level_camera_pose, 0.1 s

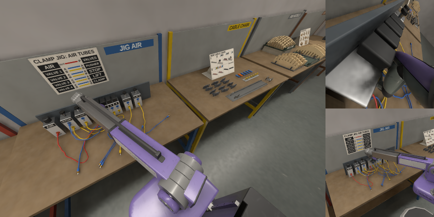R -509 745 632, -17 98 -10, 86 20 47, 0, tips 17 38 103, 19 60 104, 7 32 70, -8 28 64, -17 31 57. Base. Camera 838, 0 73 68, 100 0 0
R373686408483598490586520547000t500500500i500500500m500500500r500500500l500500500 B500500500

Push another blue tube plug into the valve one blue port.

R372686409483598490586520547000t503515487i502487493r500500498l501500501
